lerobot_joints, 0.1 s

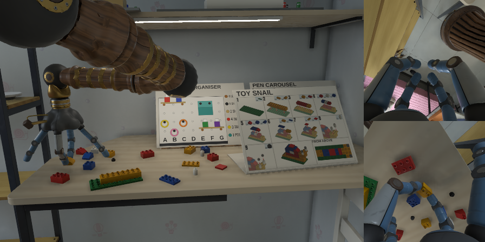R joints 21 73 -93 109 73 -93 72, 555 57 50, 0 0 -100, 96 27 0, 25, tips 0 -22 178, 133 0 168, 0 23 178, -133 0 168. L joints 95 92 -70 140 -73 102 -44, 386 428 295, 0 0 -100, 0 -100 0, 30, tips 0 25 178, 25 0 178, 0 -25 178, -25 0 178. Torso joints 380. Camera -227 -487 374, 96 17 -23, 17 -99 -2
{"right_j1.pos": 21.1, "right_j2.pos": 73.2, "right_j3.pos": -92.7, "right_j4.pos": 108.7, "right_j5.pos": 73.1, "right_j6.pos": -92.7, "right_j7.pos": 72.1, "right_grip.pos": 13, "right_thumb_x.pos": 0.0, "right_thumb_y.pos": -22.0, "right_thumb_z.pos": 177.7, "right_index_x.pos": 132.8, "right_index_y.pos": -0.1, "right_index_z.pos": 168.1, "right_middle_x.pos": -0.2, "right_middle_y.pos": 22.6, "right_middle_z.pos": 177.8, "right_ring_x.pos": -132.6, "right_ring_y.pos": -0.1, "right_ring_z.pos": 168.1, "left_j1.pos": 95.5, "left_j2.pos": 91.5, "left_j3.pos": -69.6, "left_j4.pos": 140.0, "left_j5.pos": -73.5, "left_j6.pos": 101.7, "left_j7.pos": -43.7, "left_grip.pos": 15, "left_thumb_x.pos": 0.0, "left_thumb_y.pos": 24.5, "left_thumb_z.pos": 178.5, "left_index_x.pos": 24.7, "left_index_y.pos": 0.0, "left_index_z.pos": 178.3, "left_middle_x.pos": 0.0, "left_middle_y.pos": -24.7, "left_middle_z.pos": 178.3, "left_ring_x.pos": -24.7, "left_ring_y.pos": 0.0, "left_ring_z.pos": 178.4, "t1.pos": 379.6}

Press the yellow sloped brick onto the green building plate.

{"right_j1.pos": 22.6, "right_j2.pos": 75.6, "right_j3.pos": -94.0, "right_j4.pos": 111.0, "right_j5.pos": 75.1, "right_j6.pos": -91.5, "right_j7.pos": 58.0, "right_grip.pos": 5, "right_thumb_x.pos": 0.0, "right_thumb_y.pos": -2.3, "right_thumb_z.pos": 165.6, "right_index_x.pos": 124.7, "right_index_y.pos": -0.1, "right_index_z.pos": 173.1, "right_middle_x.pos": -0.2, "right_middle_y.pos": -6.5, "right_middle_z.pos": 158.7, "right_ring_x.pos": -124.5, "right_ring_y.pos": -0.1, "right_ring_z.pos": 173.1, "left_j1.pos": 95.4, "left_j2.pos": 91.5, "left_j3.pos": -69.6, "left_j4.pos": 140.1, "left_j5.pos": -73.5, "left_j6.pos": 101.7, "left_j7.pos": -43.7, "left_grip.pos": 15, "left_thumb_x.pos": 0.0, "left_thumb_y.pos": 24.6, "left_thumb_z.pos": 178.5, "left_index_x.pos": 25.1, "left_index_y.pos": 0.0, "left_index_z.pos": 178.5, "left_middle_x.pos": 0.0, "left_middle_y.pos": -25.1, "left_middle_z.pos": 178.5, "left_ring_x.pos": -25.1, "left_ring_y.pos": 0.0, "left_ring_z.pos": 178.5, "t1.pos": 379.7}
